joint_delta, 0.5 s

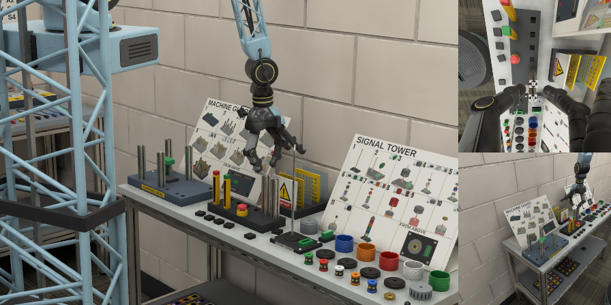R joints 6 65 -8 103 41 10 -29, 677 -146 186, 8 -3 -100, 93 -36 8, 33, tips 0 -29 176, 30 123 159, 0 27 178, -30 123 159. Torso joints 851. Camera -1179 -1018 802, 85 45 -28, 47 -88 0

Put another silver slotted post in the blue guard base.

R511515515494503478492499t500500500i500502498m500500500r500502498
